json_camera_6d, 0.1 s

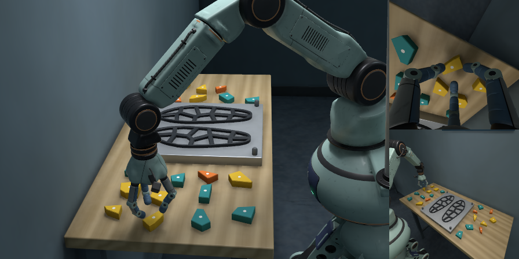R -105 185 1205, 5 87 48, -98 -5 19, 41, tips 0 -28 146, 25 14 147, -25 14 147. Base. Camera 784, -4 -88 -47
{"arm": {"position": [-0.105, 0.185, 1.205], "rotation": [-0.194, 0.483, -0.854, -0.980, -0.052, 0.193], "gripper": 0.041, "thumb": [0.000, -0.028, 0.146], "index": [0.025, 0.014, 0.147], "middle": [-0.025, 0.014, 0.147]}, "base": [0.000, 0.000, 0.000]}

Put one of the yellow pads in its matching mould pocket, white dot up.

{"arm": {"position": [-0.108, 0.198, 1.210], "rotation": [-0.198, 0.476, -0.857, -0.979, -0.061, 0.193], "gripper": 0.041, "thumb": [0.000, -0.028, 0.146], "index": [0.025, 0.015, 0.147], "middle": [-0.024, 0.015, 0.147]}, "base": [0.000, 0.000, 0.000]}
